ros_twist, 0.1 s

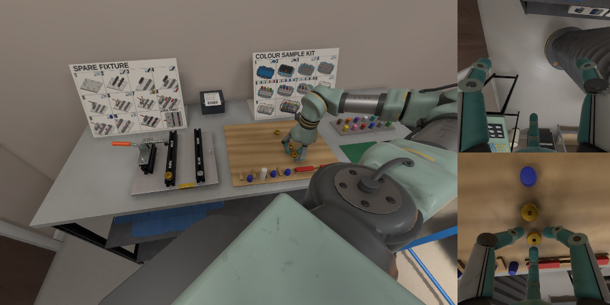R 234 -559 27, 0 0 -100, -95 -31 0, 37, tips 0 -27 147, 23 13 146, -23 13 147. L 307 331 324, 0 0 -100, 0 -100 0, 142, tips 0 82 147, 71 -41 147, -71 -41 147. Base. Head -43 49. Camera 80 -54 554, 48 -45 -75, -68 -74 0

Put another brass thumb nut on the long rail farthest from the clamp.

right_twist: {linear: {x: -0.001, y: -0.001, z: -0.006}, angular: {x: 0.00, y: 0.00, z: 0.00}}
right_gripper: {position: 0.037}
right_thumb: {thumb_x: 0.000, thumb_y: 0.000, thumb_z: 0.000}
right_index: {index_x: 0.000, index_y: 0.000, index_z: 0.000}
right_middle: {middle_x: 0.000, middle_y: 0.000, middle_z: 0.000}
left_twist: {linear: {x: 0.000, y: 0.000, z: 0.000}, angular: {x: 0.00, y: 0.00, z: 0.00}}
left_gripper: {position: 0.142}
left_thumb: {thumb_x: 0.000, thumb_y: 0.000, thumb_z: 0.000}
left_index: {index_x: 0.000, index_y: 0.000, index_z: 0.000}
left_middle: {middle_x: 0.000, middle_y: 0.000, middle_z: 0.000}
cmd_vel: {linear: {x: 0.000, y: 0.000}, angular: {z: 0.00}}
head: {pan: 0.00, tilt: 0.00}
